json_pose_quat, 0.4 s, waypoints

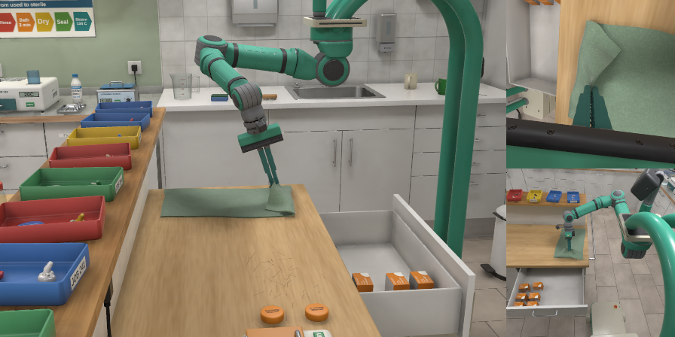R 311 395 950, -29 1 -96, 96 -1 -29, 3. Camera 502 2066 1507, -7 -95 -29, -100 8 -1
{"arm": {"position": [0.311, 0.395, 0.950], "rotation": [0.104, -0.702, -0.697, 0.101], "gripper": 0.003}}

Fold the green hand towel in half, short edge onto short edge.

{"arm": {"position": [0.406, 0.384, 0.950], "rotation": [0.069, -0.683, -0.723, 0.072]}}
